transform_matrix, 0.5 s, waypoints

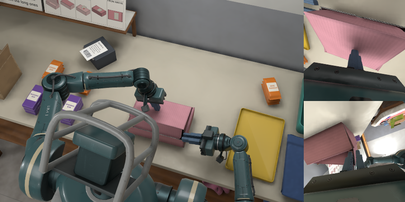R 415 -124 94, -1 97 -26, -99 3 14, 11. L 499 22 120, 10 -24 -97, 1 97 -24, 0. Base. Camera -224 -235 1305, 52 20 -83, 32 -95 -3
right matrix: -0.139 -0.990 -0.007 0.415 -0.258 0.029 0.966 -0.124 -0.956 0.136 -0.260 0.094; gripper: 0.011
left matrix: -0.995 0.007 0.097 0.499 -0.017 0.970 -0.241 0.022 -0.096 -0.242 -0.966 0.120; gripper: 0.000
base: 0.000 0.000 0.000

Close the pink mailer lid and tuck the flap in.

right matrix: -0.530 -0.788 0.314 0.390 -0.296 0.519 0.802 -0.145 -0.795 0.332 -0.508 0.109; gripper: 0.000
left matrix: -0.995 0.006 0.096 0.495 -0.017 0.971 -0.239 0.023 -0.095 -0.240 -0.966 0.105
